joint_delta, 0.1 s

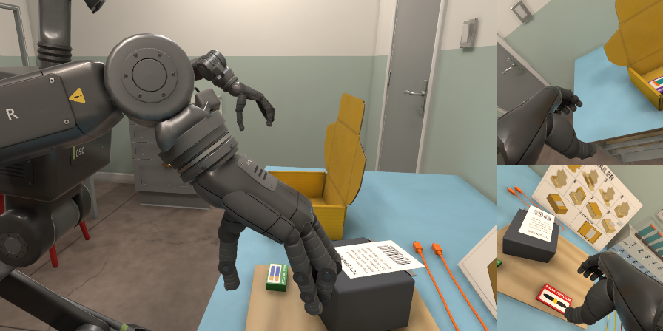R joints 104 81 -80 100 77 -71 27, 519 -463 141, 0 0 -100, 99 -12 0, 65, tips 15 6 124, 21 87 125, 4 87 125, -13 87 122, -28 89 109. L joints 131 76 -106 126 70 -67 64, 484 290 171, 16 -12 -98, -98 -11 -14, 70, tips 15 -4 125, 21 -89 126, 4 -89 125, -13 -90 121, -27 -90 109. Torso joints 182. Base. Camera 508 -766 356, -4 96 -29, 100 4 0

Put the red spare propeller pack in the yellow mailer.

R479504490506487526514499t500499500i500500500m500500500r500500500l500501500 L500500500500500500500501t500500500i500500500m500500500r500500500l500499501 B500500500
